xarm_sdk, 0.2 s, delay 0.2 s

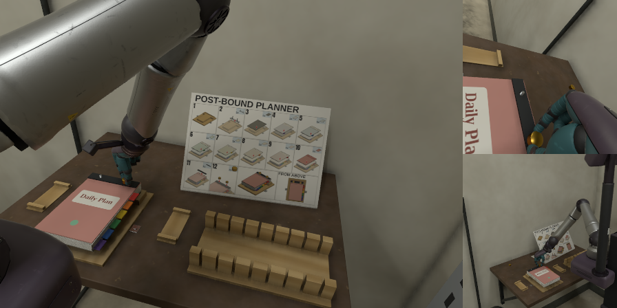R 550 65 81, 0 1 -100, 71 70 1, 8, tips 14 29 124, 16 60 125, 6 44 63, -10 42 56, -22 41 51. Base. Camera -56 -287 592, 84 9 -53, 15 -99 7
arm.set_servo_cartesian([549.8, 64.9, 80.5, 179.7, -0.4, 134.7])
arm.set_gripper_position(68)
arm.move_thumb(14.4, 29.5, 124.2)
arm.move_index(15.9, 59.9, 125.4)
arm.move_middle(6.4, 44.4, 63.4)
arm.move_ring(-9.8, 41.5, 56.5)
arm.move_little(-21.8, 41.0, 51.3)
base.move(0.0, 0.0, 0.0)

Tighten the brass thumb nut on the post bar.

arm.set_servo_cartesian([548.6, 63.0, 81.7, 179.7, -0.3, 74.8])
arm.set_gripper_position(0)
arm.move_thumb(17.3, 46.2, 119.6)
arm.move_index(18.2, 42.7, 118.6)
arm.move_middle(6.4, 45.2, 62.9)
arm.move_ring(-9.8, 42.3, 55.8)
arm.move_little(-21.7, 41.8, 50.7)
base.move(0.0, 0.1, 0.0)
